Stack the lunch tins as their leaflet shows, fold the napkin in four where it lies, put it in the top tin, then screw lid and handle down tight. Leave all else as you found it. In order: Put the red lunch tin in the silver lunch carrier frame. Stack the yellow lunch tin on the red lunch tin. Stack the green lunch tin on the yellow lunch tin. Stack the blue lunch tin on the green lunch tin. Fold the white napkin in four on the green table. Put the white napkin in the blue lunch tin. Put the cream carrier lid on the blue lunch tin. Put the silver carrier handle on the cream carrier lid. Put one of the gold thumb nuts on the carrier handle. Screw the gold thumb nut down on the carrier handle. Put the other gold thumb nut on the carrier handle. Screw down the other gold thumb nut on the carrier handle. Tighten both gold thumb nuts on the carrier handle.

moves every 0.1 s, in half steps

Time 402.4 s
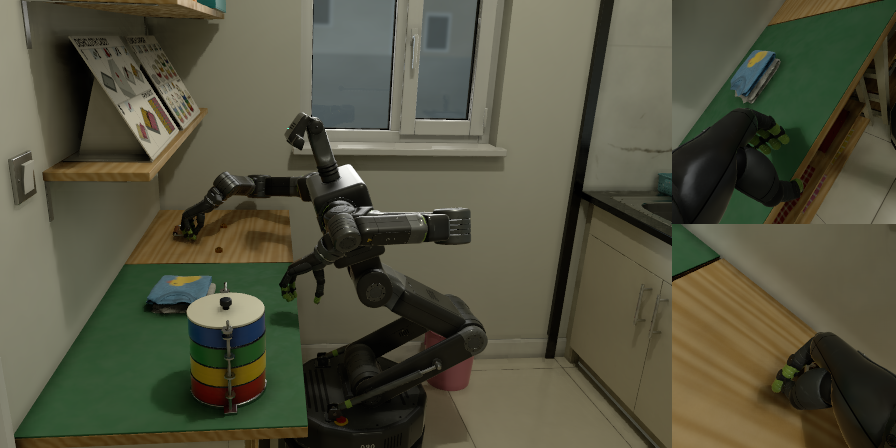C518 R381672722491600499401491493000t510552620i520541620m505560628r488546621l472549609e429644799 L486660584498600501593502463050t515485625i521421626m504420625r487421622l473418609e579615600

R500498502500500500500t510520489m499475486
R502498504m502477487
Ri500497499
hold
Rt507515491m505476486r499505503
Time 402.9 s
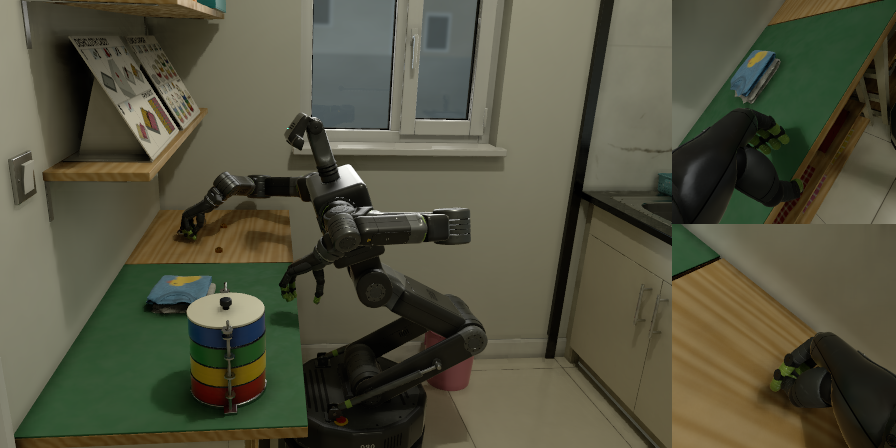C518 R381671722491600500401491493000t514556618i522541620m501559628r488543620l472549609e429644799 L486660584499600501593502463050t515485625i521421626m504420625r487421622l473418609e579615600

Rt505516490i497498499m504482492r501500500
R502498502498500498500t503511494i498498499m503488495
Rt501503499i500499499m501497499r500500499
Rt501499500i502499499m500500499r499501500l500501500
R500500500t501498500i501500499m500501499r499502500l500502500
